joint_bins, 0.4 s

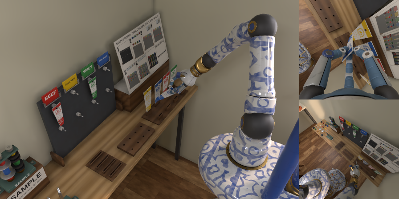R joints 67 31 28 119 -125 -30 144, 494 -203 209, 59 29 -75, 52 -85 8, 0, tips 0 -9 146, 4 4 146, -6 4 146. Torso joints 593. Base. Camera 38 791 1088, 39 -65 -65, -86 -51 0

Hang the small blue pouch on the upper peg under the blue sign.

81 124 94 108 78 117 160 39 128 128 128 128 128 128 128 128 128 127 128 128 128
